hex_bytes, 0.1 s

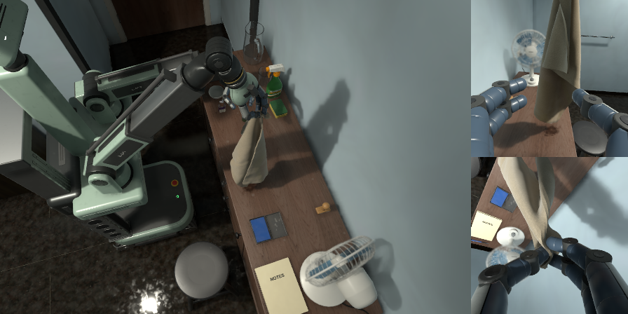R 69 742 521, 44 90 -3, 52 -23 82, 0, tips 0 -8 143, 12 4 145, -12 4 146. L 23 980 727, 30 11 -95, -95 0 -30, 54, tips 0 36 145, 12 -35 146, -12 -35 146. Camera 2134, 0 89 45, 100 0 0

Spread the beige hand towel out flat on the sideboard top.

7FC8018098027EC886FFF8008008008008008008008008008067D87FE80080080090D800800800800800800800800800
